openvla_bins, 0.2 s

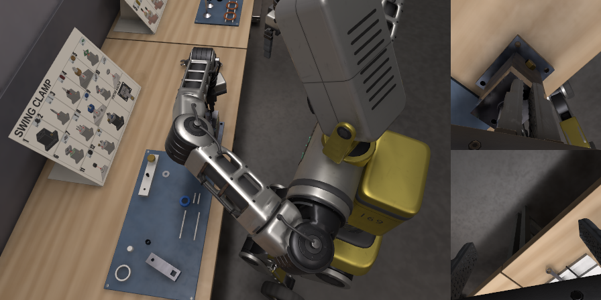R 167 -332 954, 2 50 86, -65 66 -37, 110. L -53 -135 990, 3 50 87, 93 -34 17, 8. Base. Camera 898, -2 -50 -87

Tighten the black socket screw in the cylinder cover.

128 128 128 128 128 128 255 130 128 128 130 173 207 0 128 128 128
